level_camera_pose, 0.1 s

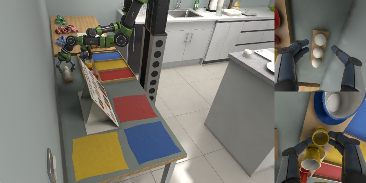R -377 822 1523, 0 100 0, 65 0 76, 39, tips 0 -28 145, 12 29 147, -12 28 146. L -470 787 1271, 0 100 0, -90 0 -44, 59, tips 0 39 146, 12 -38 147, -12 -37 147. Base. Camera 1685, 5 60 80, 100 -8 0
R406706631500600500565500576039t500500500i500500500m500500500 L382697568500600500410500456059t500500500i500500500m500500500 B500500500

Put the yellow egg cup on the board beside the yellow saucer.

R406705631500600500565500576040t500499500i500502500m500502500 L382697568500600500410500456060m500499500
